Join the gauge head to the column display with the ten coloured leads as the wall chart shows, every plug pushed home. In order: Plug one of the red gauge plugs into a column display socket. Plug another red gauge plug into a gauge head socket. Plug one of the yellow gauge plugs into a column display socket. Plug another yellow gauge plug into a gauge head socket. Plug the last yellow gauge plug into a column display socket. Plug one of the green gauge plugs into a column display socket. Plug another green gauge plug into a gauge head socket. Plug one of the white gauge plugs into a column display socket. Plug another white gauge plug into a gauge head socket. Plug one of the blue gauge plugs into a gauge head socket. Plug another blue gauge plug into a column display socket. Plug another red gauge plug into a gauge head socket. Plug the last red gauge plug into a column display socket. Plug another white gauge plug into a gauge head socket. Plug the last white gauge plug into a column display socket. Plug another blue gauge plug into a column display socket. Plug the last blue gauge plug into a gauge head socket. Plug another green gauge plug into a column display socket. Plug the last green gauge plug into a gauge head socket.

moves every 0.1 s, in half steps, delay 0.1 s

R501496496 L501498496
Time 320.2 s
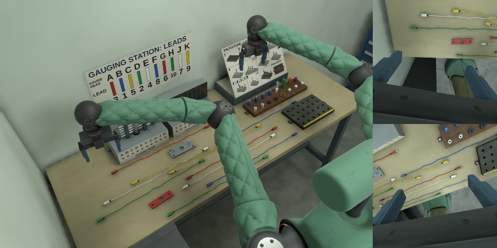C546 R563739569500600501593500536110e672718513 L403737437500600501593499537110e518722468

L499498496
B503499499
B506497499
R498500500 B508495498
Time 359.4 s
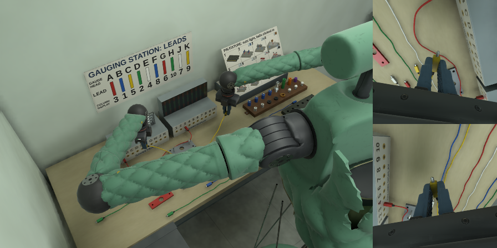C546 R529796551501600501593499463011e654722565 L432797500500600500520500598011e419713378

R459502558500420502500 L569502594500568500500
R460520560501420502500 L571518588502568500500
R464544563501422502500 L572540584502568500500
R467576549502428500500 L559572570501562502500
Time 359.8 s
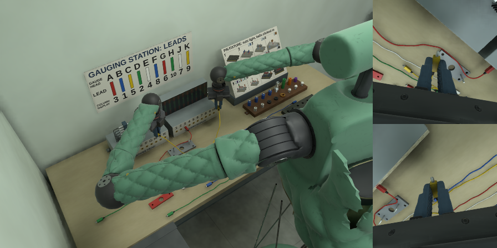C546 R520801565500600501598500519011e645719565 L445802520501600501564499577011e424735396

R472602538502436500500 L545598559500556500500
R480608522502454500500 L528604536500538500500e536574552
R491592510502476500500 L513588514502520500500
R500562500500490500500 L506560500
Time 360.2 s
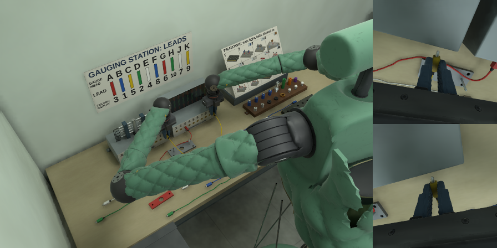C546 R515823571500600501586499551011e636728560 L452822529501600500584499554011e430748406

R503530497 L505530495
R505506497501500502500 L503508497
L502500499
R502498499
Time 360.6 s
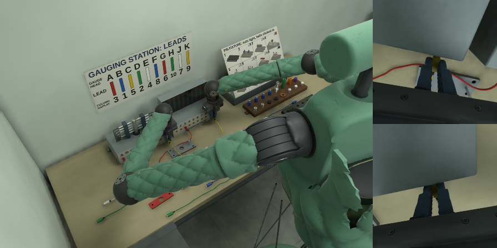C546 R515827571499600501585500552011e636730560 L452827529500600501584499554011e431750406

hold
hold
hold
R502496500 L502496500
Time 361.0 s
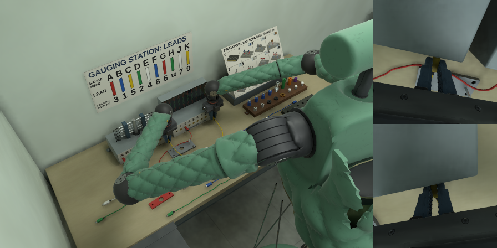C546 R515827571499600501585500552011e636730559 L452827529501600501584499554011e431750406

R501496504 L501498502
R498496508 L499498506
R496496509 L496498507
R496496509 L496496507
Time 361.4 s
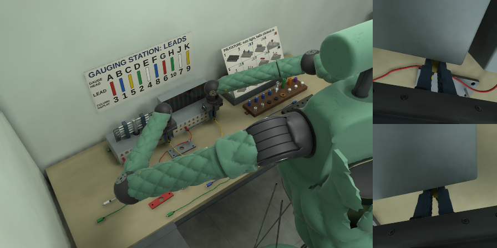C546 R514827572499600501585500552011e635730559 L451827531501600501584499554011e431750407

R498496508 L496498507
R498498510 L494498509
R495498511 L493498511
R495498513 L491498512
